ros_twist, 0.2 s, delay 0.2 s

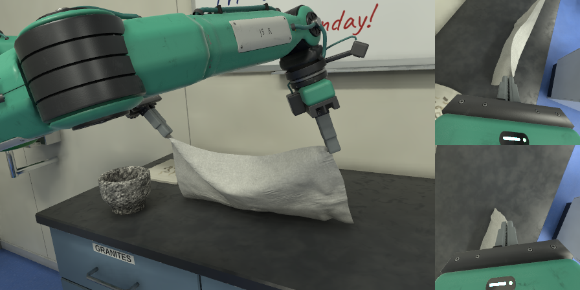R 513 -776 1048, 15 -28 -95, -88 -47 0, 1. L 531 -376 1048, 13 -62 -77, -98 -22 1, 2. Camera -113 -935 1228, 81 52 -26, 52 -85 -8

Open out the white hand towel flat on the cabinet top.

right_twist: {linear: {x: -0.194, y: -0.026, z: 0.104}, angular: {x: -0.03, y: -0.02, z: -0.13}}
right_gripper: {position: 0.000}
left_twist: {linear: {x: -0.208, y: -0.004, z: 0.096}, angular: {x: 0.10, y: 0.03, z: 0.03}}
left_gripper: {position: 0.000}
